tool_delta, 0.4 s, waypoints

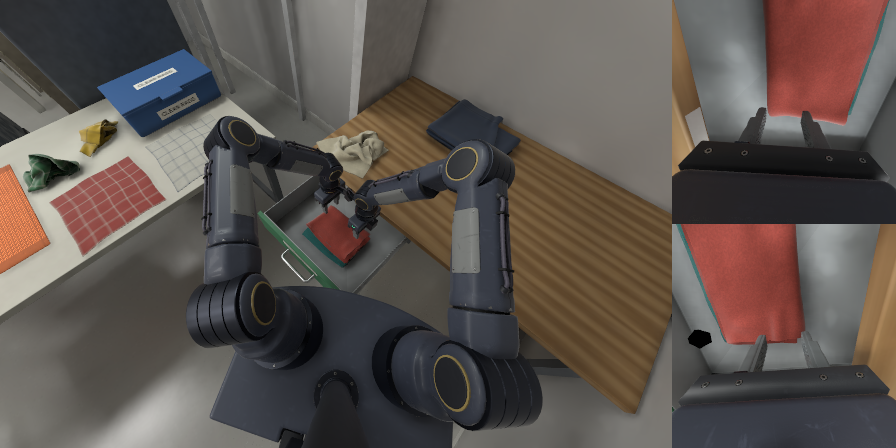R 93 824 410, 0 100 0, 71 0 70, 48. L -20 834 521, 0 100 0, -71 0 -70, 48. Base. Head 15 62. Camera 1585, 0 88 47, 100 0 0

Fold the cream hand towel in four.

R500500450500500500503 L500500440500500500497 B500500500 E499500
